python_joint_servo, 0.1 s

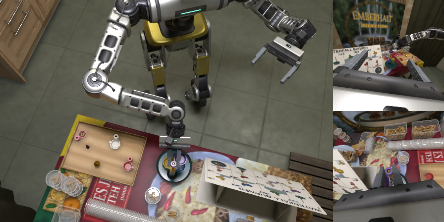R joints 82 38 -95 99 -144 77 89, 586 -192 942, 68 -22 -70, -31 -95 0, 20. L joints 6 41 21 130 -78 65 -36, 398 200 1128, 52 -84 -13, -85 -51 -13, 110. Torso joints 413. Camera 821 -287 2070, -36 10 -93, 26 97 0
right.servo_j([1.437, 0.662, -1.654, 1.736, -2.511, 1.349, 1.558])
right.gripper.move(0.020)
left.servo_j([0.102, 0.716, 0.367, 2.269, -1.360, 1.131, -0.634])
left.gripper.move(0.110)
torso.move(0.413)

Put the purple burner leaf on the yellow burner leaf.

right.servo_j([1.388, 0.647, -1.688, 1.703, -2.568, 1.304, 1.599])
right.gripper.move(0.000)
left.servo_j([0.104, 0.717, 0.366, 2.268, -1.360, 1.131, -0.632])
